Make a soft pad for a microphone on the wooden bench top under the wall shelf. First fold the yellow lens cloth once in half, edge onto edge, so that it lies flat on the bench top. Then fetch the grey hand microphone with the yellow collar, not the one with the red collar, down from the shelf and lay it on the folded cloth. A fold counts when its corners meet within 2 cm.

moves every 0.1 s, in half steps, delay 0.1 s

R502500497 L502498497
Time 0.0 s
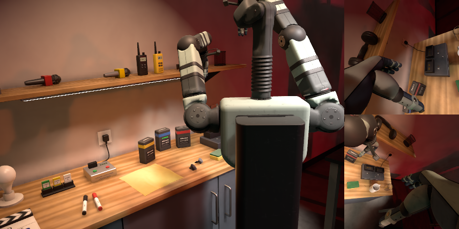C516 R578498558500600500517500599081t513490603i518589604m503589605r489590602e607506493 L544549614500600500483500401081t513510603i518411604m503411605r489410602e517508521

Rm500499500
Ri498500500m500484499r500491501
Ri496500500m500463488r500464495
Ri496500500m501453468r502446473
Ri497500500m502464463r502456456
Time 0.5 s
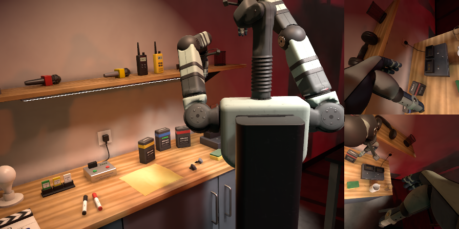C516 R578498558500600500517500598078t513490603i516589604m503572603r489577603e607506493 L544549614500600500483500401081t513510603i518411604m503411605r489410602e517508521

Rm502483472r502479460
hold
Rm500498494
Rm500500496r500500497
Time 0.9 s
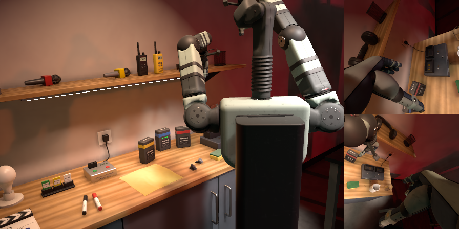C516 R578498558500600500517500598061t513489603i513589604m505537566r491534558e607506493 L544549614500600500483500401081t513510603i518411604m503411605r489410602e517508521

R503504495e501506503 L502504497
R503518495e501520503 L502518497e502520504
R503534495e502534501 L502534497e502536504
R502548497e503538492 L501546496e499544504
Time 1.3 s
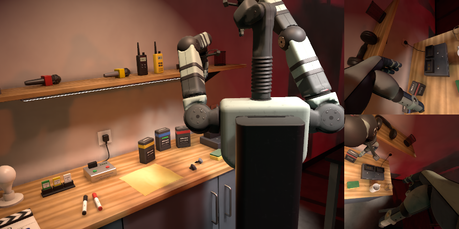C516 R578499558500600500517500599061t513489603i513589604m505537563r491534556e607507493 L544550614500600500483500401081t513510603i518411604m503411605r489410602e517510521

R502554497e504538488 L502552497e498546503
R503548495e502540497 L502546497e501546503
R503544495e501544503 L502542497e502546504
R502540497e500546507 L502536497e502546504
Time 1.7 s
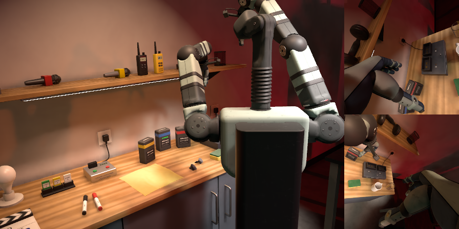C516 R578511558500600500517500598061t513489603i513589604m505537563r491534556e607517491 L544562614500600500483500401081t513510603i518411604m503411605r489410602e516521521

R502530497e495552521 L502528497e508544503
Re496536519 Le506526502
hold
hold
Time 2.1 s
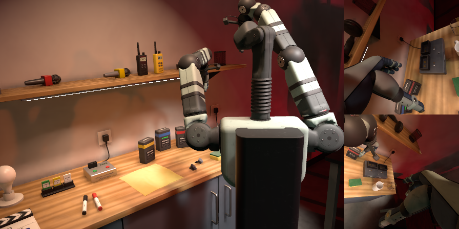C516 R578516558500600500517500598061t513489603i513589604m505537563r491534556e607524493 L544567614500600500483500402081t513510603i518411604m503411605r489410602e517527521

hold
L501500496
R508504503499496502500t500502501i500498501 L498504496
R521522526497480505500t500505501i500495501 L486518485500504500500
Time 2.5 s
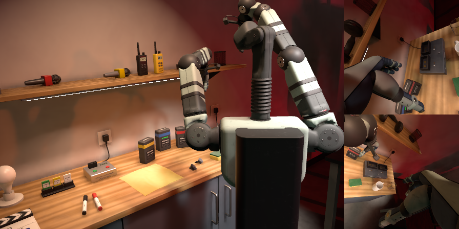C516 R578516558500600500517500598061t513489603i513589604m505537563r491534556e607524493 L544566613500600500483500401081t513510603i518411604m503411605r489410602e517526521

R535542548495460511500t500508501i500492501 L472532473500508500500
R544558560491448516500t500511501i500490501 L462544459500510500500
R549566563490442518500t500510500i500492499 L458552452502512501500
R547570566490440518500e572540582 L452560447502514501500
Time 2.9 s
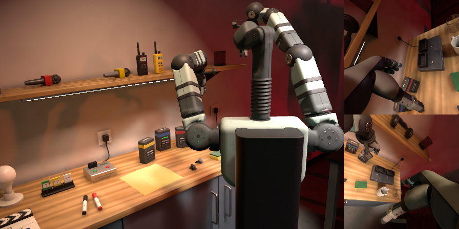C516 R584523567494600495493504600048t513497605i513578607m505537563r491534556e616523496 L539573609500600500478500402081t513510603i518411604m503411605r489410602e508525517

R542574566494442515500t500505499e564556590 L446564448500514500500
R535580566503448514500t500503500 L447566446499514497500
R526578557511456512500t500505500i500497500 L448564445501516498500e417528472
R515562537512468511500i500496500 L446564441500516500500e395558483
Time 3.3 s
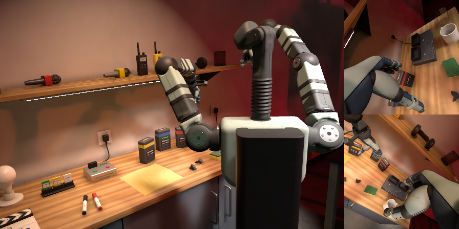C516 R592539581487598488453505588038t513505605i513574605m505537563r491534556e630532511 L528586599501600501469501405081t513510603i518411604m503411605r489410602e492527510

R508546523509478508500t500504500i500494500 L443566438500514500500e376594497
R505546521509478508500t501514499i501484499m500500498r500500498 L443568441500514500500e378618501
R503560527512474508500t499500500i500499500m500499500r501500500 L444568447500514500500e396628499
R504588537516466509500t499498500i499504500m500500501e512538532 L448570449500514500500e414636494
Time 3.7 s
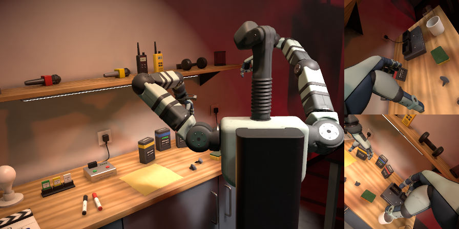C516 R594552589482598492434494575023t513514604i514563605m505537562r491534555e635541519 L515602586501600502457502410081t513510603i518411604m503411605r489410602e462552506

R499610540520458509500t499494500m500500501r500500501e507530525 L450570449499516502500e431642487
R489620534527458507500e493516514 L453570448499518502500e448642484
R475622522532460503500i500501500e471514514 L454568451500518500500
R459624506533460501500e456512514 L456562455500516500500
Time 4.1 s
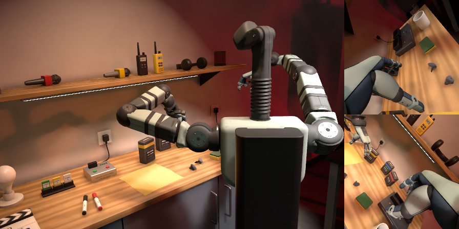C516 R593572597478598500418482555031t512509604i512570605m505537563r492534555e635544522 L506615577501600502448502414081t513510603i518411604m503411605r489410602e452575504

R447624495533462501500e455514515 L460556460500512500500e491596474
R441624486534462500500e454516514 L466558462499508502500e497574466
R439620479535462495500e455524515 L469560464499506502500e501562457
R434612472535462492500e459522513 L472558466500506500500e500550454
